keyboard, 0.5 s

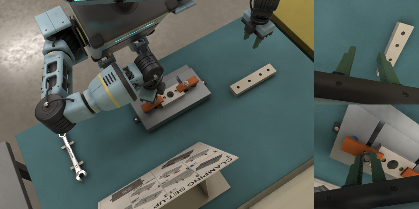R -71 903 460, -1 100 0, 31 0 95, 16. L 306 870 681, 0 100 0, 53 0 -85, 42. Base. Camera 1002, -6 90 43, 100 6 0

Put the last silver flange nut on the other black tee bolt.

R> f4 e11 x4
